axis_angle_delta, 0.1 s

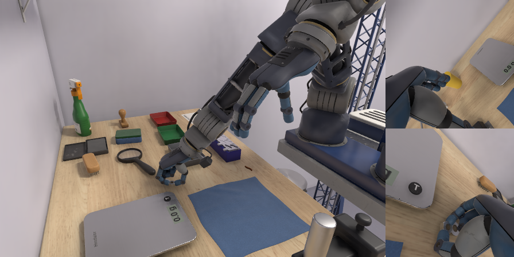R 734 -144 7, 0 0 -100, 90 -44 0, 5, tips 15 25 90, 15 50 92, 5 37 55, -9 34 50. L 652 107 286, 0 0 -100, -100 0 0, 81, tips 13 10 103, 18 -89 104, 3 -89 105, -11 -90 102. Camera 892 395 436, -35 -84 -42, -93 38 1

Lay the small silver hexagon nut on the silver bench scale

right position: 0.1 -0.1 1.4; gripper: 0.0; thumb: 0.1 0.6 -0.2; index: 0.1 -0.6 -0.2; middle: 0.0 0.0 -0.2; ring: 0.0 0.1 -0.1
left position: 0.0 0.0 0.0; rotation: 0.48 -0.80 -0.36 0.1
